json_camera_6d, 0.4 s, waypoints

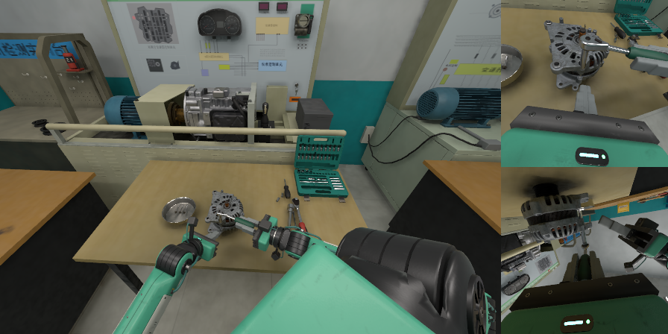R -34 200 692, -89 -23 38, -45 55 -71, 21. L -131 252 712, 35 -1 94, 90 26 -34, 0. Camera 734, 0 -79 -62
{"right": {"position": [-0.034, 0.200, 0.692], "rotation": [0.047, 0.804, 0.593, -0.447, 0.548, -0.707], "gripper": 0.021}, "left": {"position": [-0.131, 0.252, 0.712], "rotation": [0.245, -0.965, -0.097, 0.904, 0.263, -0.337], "gripper": 0.000}}

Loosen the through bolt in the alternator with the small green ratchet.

{"right": {"position": [-0.027, 0.183, 0.714], "rotation": [0.059, 0.794, 0.604, -0.148, 0.606, -0.782], "gripper": 0.000}, "left": {"position": [-0.131, 0.253, 0.711], "rotation": [0.244, -0.965, -0.098, 0.904, 0.263, -0.337], "gripper": 0.000}}
